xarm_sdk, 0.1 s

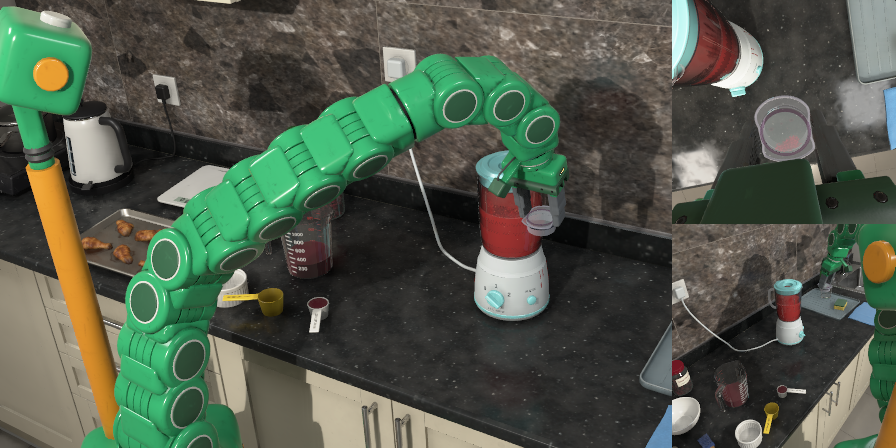R 740 81 308, 22 20 -95, 67 -74 0, 51. Camera 209 -1179 1077, 12 86 -49, 98 -19 -10
arm.set_servo_cartesian([740.1, 80.6, 307.6, -179.9, -17.3, 41.9])
arm.set_gripper_position(459)

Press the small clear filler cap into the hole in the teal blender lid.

arm.set_servo_cartesian([743.2, 119.0, 347.2, -179.9, -18.4, 41.8])
arm.set_gripper_position(369)
